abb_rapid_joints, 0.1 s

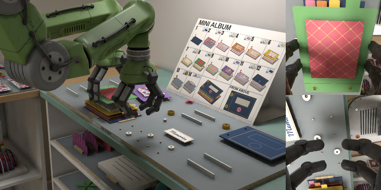R joints -15 -40 54 93 129 136 -28, 345 -128 888, 0 0 -100, -99 14 0, 24, tips 18 -20 131, 18 20 131, -18 19 131, -18 -19 130. L joints -15 -34 67 67 46 -124 58, 401 101 873, -2 -4 -100, -100 2 2, 104, tips 18 61 148, 18 -59 148, -18 -59 148, -18 61 148. Torso joints 783. Base. Camera -225 -936 1277, 55 77 -32, 81 -58 1
T_ROB_R: MoveAbsJ [-14.8,-39.5,53.9,92.5,129.1,135.6,-27.8], vmax, fine, tool0;
T_ROB_R: g_MoveTo 23.6;
T_ROB_R: Set_thumb [18.5,-19.9,130.9];
T_ROB_R: Set_index [18.4,19.6,130.9];
T_ROB_R: Set_middle [-18.4,19.5,131.0];
T_ROB_R: Set_ring [-18.4,-19.0,130.2];
T_ROB_L: MoveAbsJ [-14.7,-33.6,66.7,66.5,46.3,-124.4,57.7], vmax, fine, tool0;
T_ROB_L: g_MoveTo 104.5;
T_ROB_L: Set_thumb [18.4,61.3,147.9];
T_ROB_L: Set_index [18.4,-59.2,147.5];
T_ROB_L: Set_middle [-18.4,-59.0,147.8];
T_ROB_L: Set_ring [-18.4,60.8,147.6];
Set_torso [783.3];
Set_base [0.0,0.0,0.0];

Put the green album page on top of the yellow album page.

T_ROB_R: g_MoveTo 24.2;
T_ROB_R: Set_thumb [18.4,-19.9,130.9];
T_ROB_R: Set_index [18.4,19.9,131.1];
T_ROB_R: Set_middle [-18.4,19.7,131.1];
T_ROB_R: Set_ring [-18.4,-19.1,130.1];
T_ROB_L: MoveAbsJ [-14.6,-33.3,66.0,66.5,45.7,-123.5,57.0], vmax, fine, tool0;
T_ROB_L: g_MoveTo 89.5;
T_ROB_L: Set_thumb [18.4,50.3,149.5];
T_ROB_L: Set_index [18.4,-41.8,149.3];
T_ROB_L: Set_middle [-18.4,-42.6,149.7];
T_ROB_L: Set_ring [-18.4,43.0,149.2];
Set_base [0.0,0.1,0.0];
